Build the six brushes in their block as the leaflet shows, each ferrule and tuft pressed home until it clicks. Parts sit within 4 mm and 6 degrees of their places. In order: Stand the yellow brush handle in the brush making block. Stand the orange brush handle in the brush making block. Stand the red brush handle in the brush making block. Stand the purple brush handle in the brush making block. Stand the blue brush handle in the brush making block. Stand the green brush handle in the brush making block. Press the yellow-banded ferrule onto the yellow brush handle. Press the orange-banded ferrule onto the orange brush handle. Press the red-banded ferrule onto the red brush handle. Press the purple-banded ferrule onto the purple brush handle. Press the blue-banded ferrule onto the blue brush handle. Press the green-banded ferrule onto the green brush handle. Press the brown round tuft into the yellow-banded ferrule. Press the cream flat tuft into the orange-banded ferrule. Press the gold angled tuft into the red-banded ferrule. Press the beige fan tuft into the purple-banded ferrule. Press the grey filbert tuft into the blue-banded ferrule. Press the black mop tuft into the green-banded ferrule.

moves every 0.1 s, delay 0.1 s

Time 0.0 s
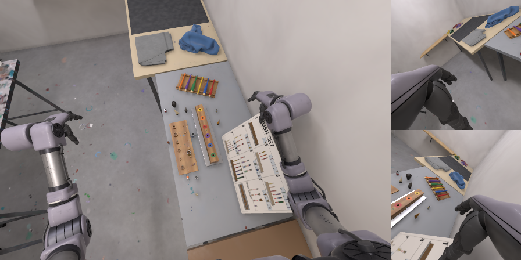C568 R564661341500600500477500597096t515488623i526605624m505606625r484606622l460602603e585645244 L366661316500600500523500403096t515512623i526395624m505394625r484394622l460398603e404637223 E486568

hold
R500497500
R500493500
R500491500
R500492500
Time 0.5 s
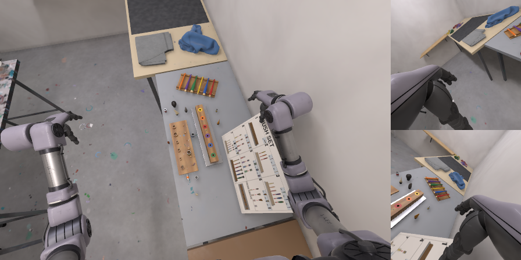C568 R564659341500600500477500597096t515488623i526605624m505606625r484606622l460602603e585645245 L366661316500600500523500403096t515512623i526395624m505394625r484394622l460398603e404637223 E486568

R500495500
R500497500
hold
hold
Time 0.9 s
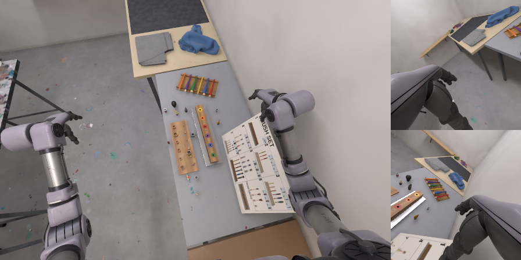C568 R564657340500600500477500597096t515488623i526605624m505606625r484606622l460602603e586644246 L366661316500600500523500403096t515512623i526395624m505394625r484394622l460398603e404637223 E486568

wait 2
Rr501490501l500498501
Rr504458494l505476507
Rr505437467l511447495
Rr504449447l512439467
Rr501477457l507461453
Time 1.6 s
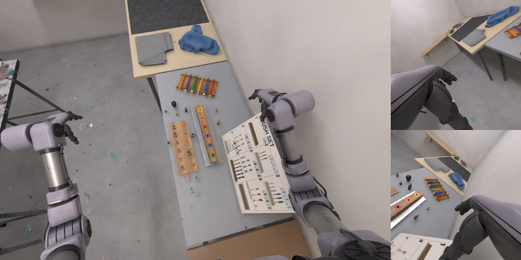C568 R564657340500600500477500597096t515488623i526605624m505606625r488563614l466575610e586644246 L366661316500600500523500403096t515512623i526395624m505394625r484394622l460398603e404637223 E486568

Rr500496479l502489465
Rr500499493l499502485
Rr500500495l500501494
R500496504t500503501i500497501m500496500 L504498497
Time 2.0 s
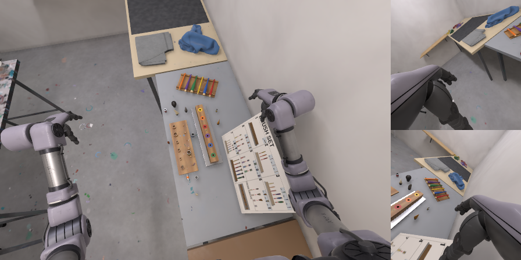C568 R564657340500600500477500597096t515488623i526605624m505606625r489539570l473537563e586644246 L366661316500600500523500403096t515512623i526395624m505394625r484394622l460398603e404637223 E486568

R501490510t500507501i499493501m500493500 L510494491
R497486517t500510501i499490501m500490500 L519490483
R491485521t500511501i499490500m500489500 L529486475
R481489518t500510500i499490500m500489500 L535483470
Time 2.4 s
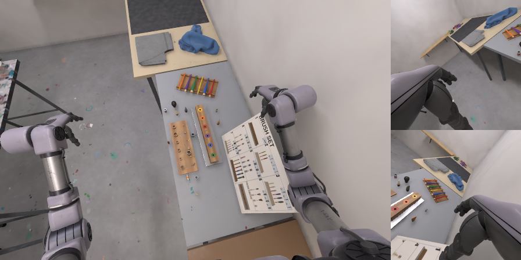C568 R563654344500600500477500597089t515495624i525598626m505599625r489540567l473537560e584643251 L370659313500600500524500403096t515512623i526395624m505394625r484394622l460398603e404639219 E486568

R471496509t500511500i499490500m500489500 L538481468
R464504500t500511500i499490500m500489500 L540479466
R465511493t500511500i499490500m500489500 L540479466
R473514491t500511500i499490500m500489500 L539480469
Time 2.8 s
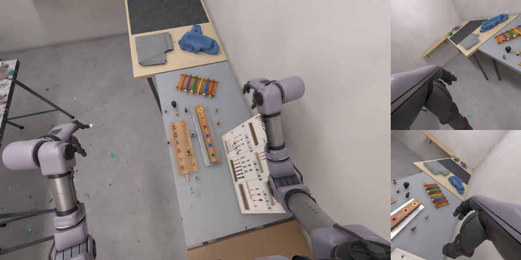C568 R552652349500600500477500597062t515508625i524585626m505585625r489540567l473537560e567645257 L385651299499600501524501403096t515512623i526395624m505394625r484394622l460398603e408644208 E486568

R484514493t500510500i499489500m500489500 L535483473
R493510497t500509500i499489500m500489500 L527487480
Rt500509500i499489500m500489500 L519492486
Rt500510500i499494500m500495500 L511495492
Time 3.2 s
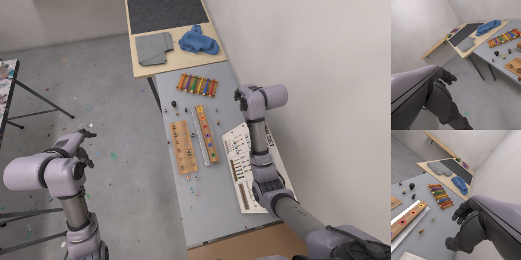C568 R545657346500600500477500597036t515520625i523572626m505571625r489540567l473537560e557648253 L399644288499600501524501403096t515512623i526395624m505394625r484394622l460398603e416648204 E486568

Rt500504500i500495500m500495500 L505498496
Rt500504500
Rt500503499i500496499m500497499r500500499
Rt500502500i500500499m500500499
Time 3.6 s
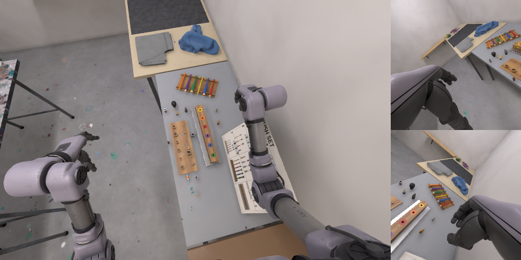C568 R544657346500600500477500597021t515528625i522564626m505564625r489540567l473537560e557648253 L402642286500600500523500403096t515512623i526395624m505394625r484394622l460398603e419649204 E486568

Rt500501500i500500499m500501500 B501501499
Ri500501500m500501500 B504503498
Rm500500501 B509506496
B514510495
